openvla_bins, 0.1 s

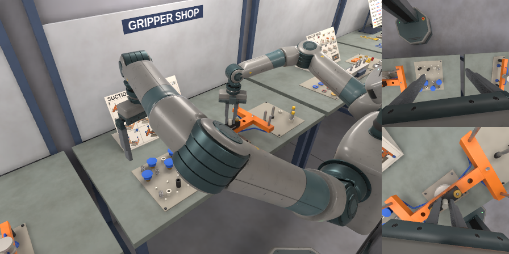R 199 -31 1291, 1 81 59, 99 6 -10, 26. L -133 56 791, 2 80 59, -73 42 -55, 128. Base. Camera 887, -2 -81 -59

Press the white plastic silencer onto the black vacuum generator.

128 128 128 128 128 128 92 128 128 128 128 128 128 255 128 128 128
